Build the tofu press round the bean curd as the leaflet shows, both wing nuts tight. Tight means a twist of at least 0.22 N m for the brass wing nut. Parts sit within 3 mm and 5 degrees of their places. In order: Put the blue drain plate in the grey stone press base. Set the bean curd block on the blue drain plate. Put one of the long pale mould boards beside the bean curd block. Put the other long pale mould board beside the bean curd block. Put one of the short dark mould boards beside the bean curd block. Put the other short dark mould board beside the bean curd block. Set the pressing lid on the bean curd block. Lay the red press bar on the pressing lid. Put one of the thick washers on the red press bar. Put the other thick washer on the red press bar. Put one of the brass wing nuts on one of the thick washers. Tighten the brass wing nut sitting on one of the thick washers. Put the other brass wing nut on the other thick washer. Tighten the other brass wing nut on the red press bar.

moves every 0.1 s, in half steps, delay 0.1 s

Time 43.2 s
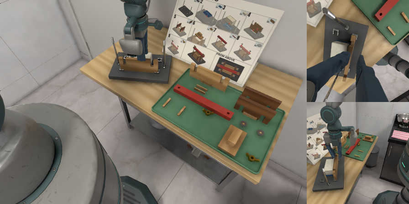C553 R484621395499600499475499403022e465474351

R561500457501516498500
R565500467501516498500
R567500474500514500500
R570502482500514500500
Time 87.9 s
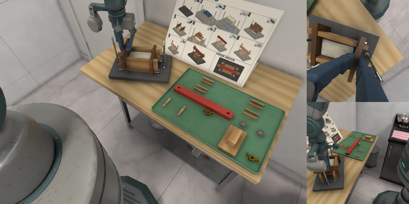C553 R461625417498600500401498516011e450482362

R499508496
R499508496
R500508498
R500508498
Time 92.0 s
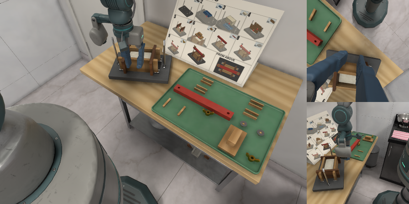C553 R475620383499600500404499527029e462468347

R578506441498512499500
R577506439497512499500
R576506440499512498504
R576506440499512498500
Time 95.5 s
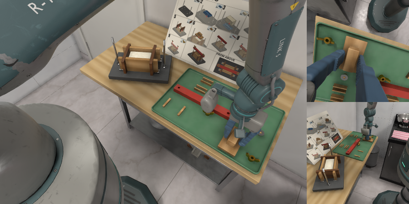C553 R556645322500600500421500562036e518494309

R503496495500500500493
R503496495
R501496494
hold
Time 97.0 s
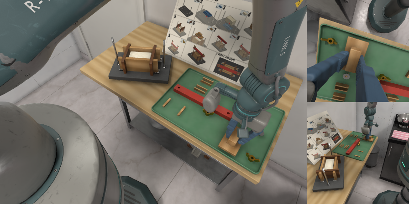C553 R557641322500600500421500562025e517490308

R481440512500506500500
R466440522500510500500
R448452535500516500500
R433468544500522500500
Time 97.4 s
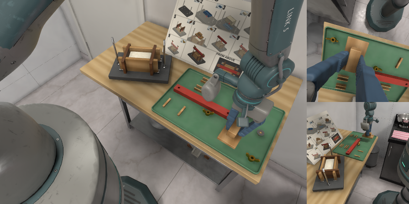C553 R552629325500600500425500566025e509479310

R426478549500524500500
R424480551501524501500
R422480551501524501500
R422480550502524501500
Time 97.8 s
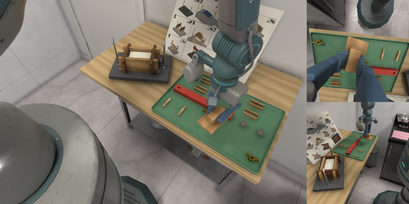C553 R536625336500600500438500578025e500473318

R423480550502524501500
R425482550502524501500
R425482553500524500500
R425484552500524500500
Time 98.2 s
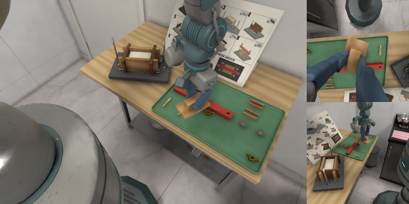C553 R520622347500600500453500588025e490468326

R426484555502524501500
R427486555501524503500
R427488555501524503500
R428488558502524501500
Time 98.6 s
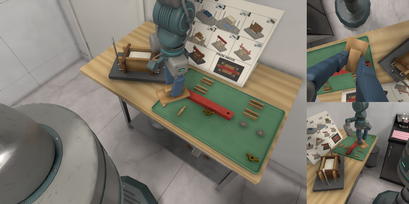C553 R505619359500600499470500595025e479466334

R429490559500526500500
R429494559500526500500
R430496561502526500500
R433494562502526502500
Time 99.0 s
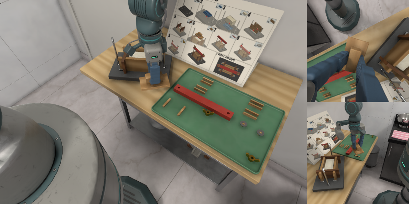C553 R490618372501600499489501599025e468466341

R439494565502524502500
R446496570502522500500
R461496579502520500500
R477496583502516502500
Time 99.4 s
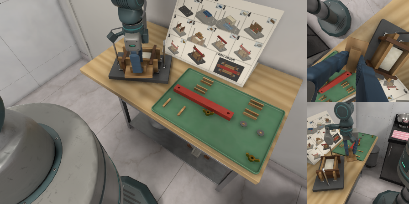C553 R477617387500600500507500600025e459468348

R494498585502510502500
R506498580502506500500
R510500571502504500500
R511502561502504500500
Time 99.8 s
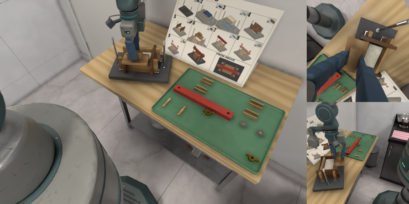C553 R476617405500600500515500599025e458475355

R510504549
R506504539
R505506528
R503504518
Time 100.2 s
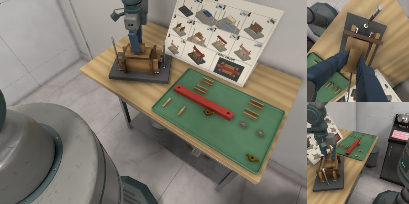C553 R478619416500600500516500599025e458480359

R501500508
hold
R500496498
hold
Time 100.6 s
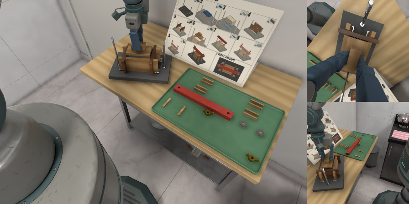C553 R478620417500600501516499599025e458481359

hold
hold
R502498498
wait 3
R499498496
R499500496
R499504496
R500506498
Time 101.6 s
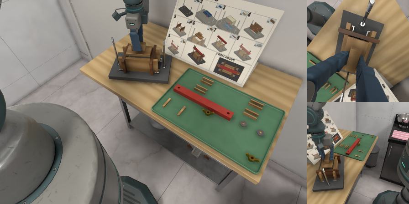C553 R479620417500600501516499599025e459482359

R500506498
R500506498
R499506496
R499506496
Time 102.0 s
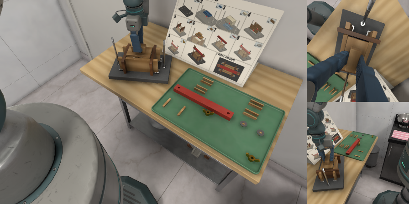C553 R479622417500600501516499599025e459483360

R500508498
R500508498
R498506498
R498504498
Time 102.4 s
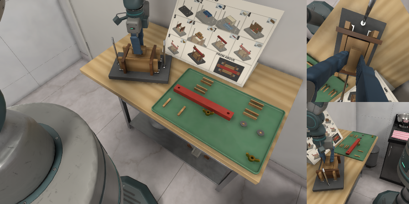C553 R478624417500600500516500599025e459485361

R500504498
R500496498
hold
hold
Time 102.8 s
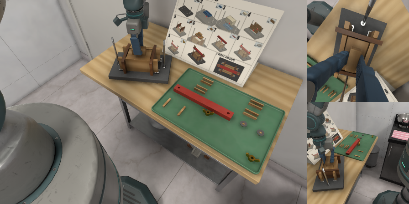C553 R478625417500600501516499599025e459485361

hold
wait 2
R500498498500500500515
R502498498500500500509
hold
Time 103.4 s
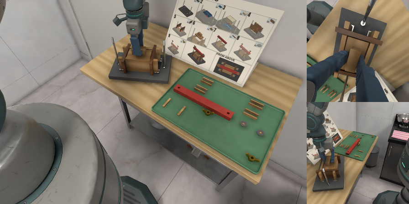C553 R478625417500600500516500599040e459485361

hold
hold
hold
R500490500
R500482502500500500503
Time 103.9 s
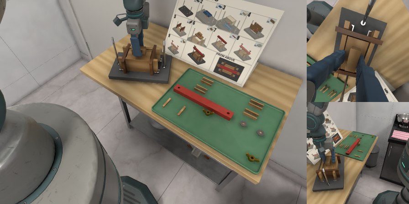C553 R478625417500600500516500599034e459485361

R500472502
R500466498498500500504
R500460488500502500500
R500462474500504500500
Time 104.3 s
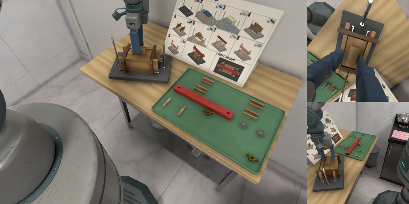C553 R479618417500600500516500599038e458480359

R500474451500506500500
R501490435500508500500
R504498424500508500500
R508500423498510500503
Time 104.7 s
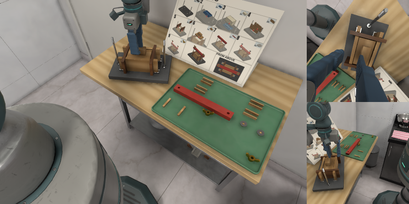C553 R479615405500600501522499598038e459473352

R518502424498512500500
R532506428500512500500
R548510439500512500500
R561512451498512501500
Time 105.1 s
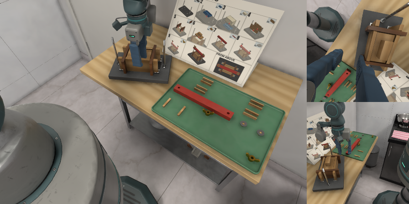C553 R485617390500600501530499595041e465469347

R567514462498512501500
R570514465500514500500
R570514465499514498500
R568514466499512498500
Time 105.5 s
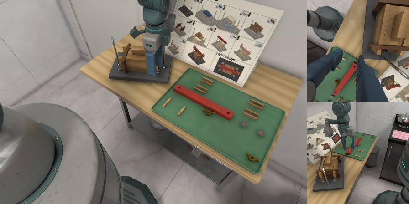C553 R501620382499600500540500592041e475472344

R569514468499512498500
R569514468499512498500
R568514467500512500500
R568514467500512500500
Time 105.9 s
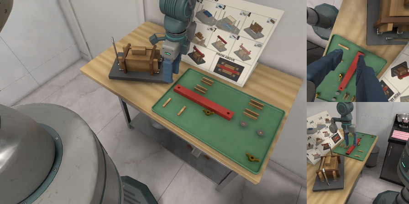C553 R516624376499600500548501588041e485476340

R570512466501512497500
R570514469501512497500
R567522471499512498500
R561532473499512498500
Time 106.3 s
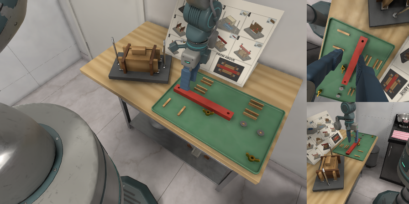C553 R531628369499600500556500583041e495482336

R550542481499510498500
R537548486500508497500
R524552492500506497500
R514548495502504499500
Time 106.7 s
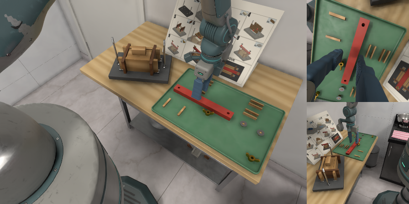C553 R540639366500600500561500579041e503492335

R506542498
R500534497499502498500
R499524498
R497516500
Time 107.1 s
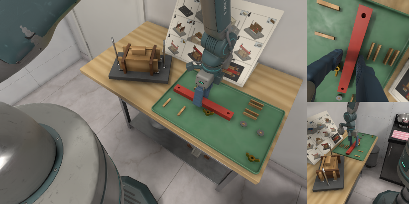C553 R542647365500600499562501578041e505499337

R499508498
hold
hold
R497496500
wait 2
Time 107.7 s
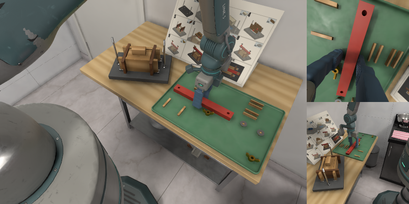C553 R542648365500600500562500578041e505500337

R496496501
hold
hold
hold
R496500498500500500496
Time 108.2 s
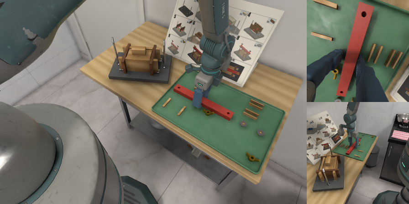C553 R541648366500600500562500578041e505500337

R495502497500500500493
R493502495
R495500497
hold
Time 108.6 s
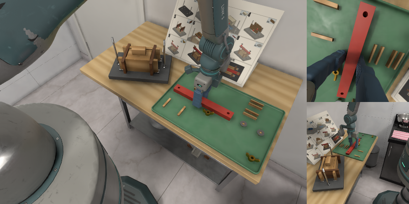C553 R541649365500600500562500578034e505500337

hold
R498498497500500500466
hold
hold
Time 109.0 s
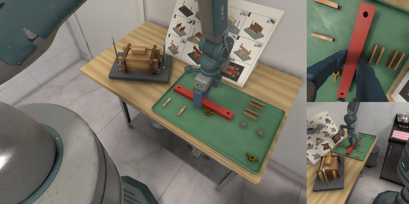C553 R541649365500600500562500579029e505500337

hold
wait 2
R497490500
R497478500
R498464501
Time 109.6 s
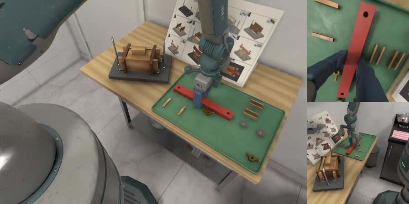C553 R541648365500600500562500578029e505499337

R497456500
R494446499
R489438499500498500500
R480432501500496500500
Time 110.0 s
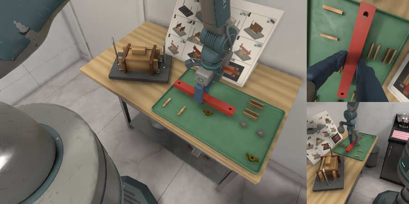C553 R540639365500600500562500579029e502490335

R470432501500494500500
R460434500500492500500
R456438501498490501500
R452440505500488503500
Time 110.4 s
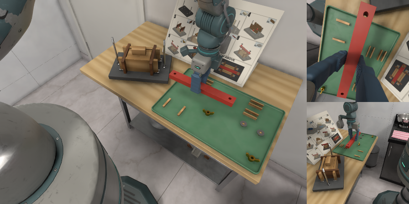C553 R534625365501600500558499582029e494478332

R448444512501488502500
R445452522500488500500
R441462530500486500500
R442470539498486501500
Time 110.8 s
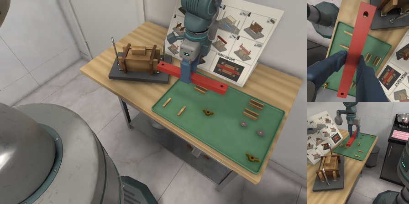C553 R523614369500600500550500587029e484469333

R442476544498486501500
R443480546501486502500
R444482545503486501500
R444484545500486500500
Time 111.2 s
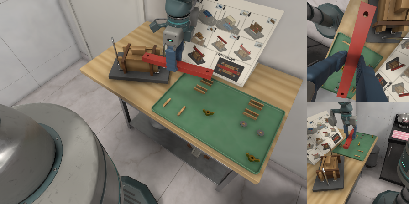C553 R511610379500600500540500592029e476466337

R442484547500486500500
R442484549501486502500
R443484548501488502500
R445486550500488500500
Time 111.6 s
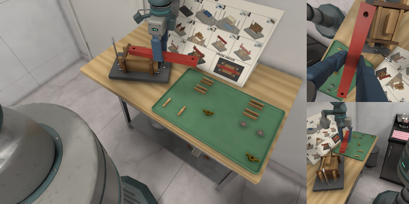C553 R499607389500600500530500595029e468466341

R447488552502488499500
R451490554502488501500
R452492554501490502500
R455494554500492500500
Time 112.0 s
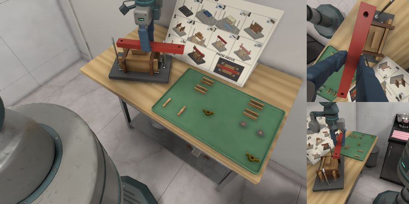C553 R488605401500600500522500598029e461467346

R460498552500494500500
R465500546502494502500
R471500540502496502500
R482500534
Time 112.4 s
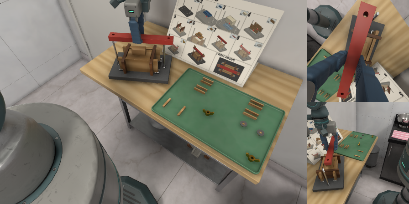C553 R479605412500600500517500598029e457471352

R489502528500498500500
R496506521
R500506514
R501502506502500500500
